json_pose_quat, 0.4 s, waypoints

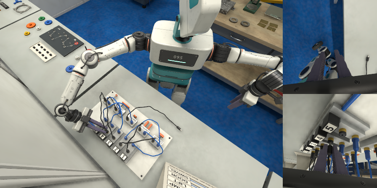R 558 -343 930, 5 73 -68, -100 6 -1, 14. L 307 339 1057, -4 -8 -100, 91 -42 0, 27. Base. Camera 738 -84 1767, -48 -10 -87, -21 98 0
{"right": {"position": [0.558, -0.343, 0.930], "rotation": [0.293, -0.628, 0.668, 0.272], "gripper": 0.014}, "left": {"position": [0.307, 0.339, 1.057], "rotation": [0.023, 0.842, 0.537, -0.037], "gripper": 0.027}, "base": [0.000, 0.000, 0.000]}

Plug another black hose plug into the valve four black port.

{"right": {"position": [0.558, -0.343, 0.924], "rotation": [0.290, -0.628, 0.669, 0.272], "gripper": 0.000}, "base": [0.000, 0.000, 0.001]}
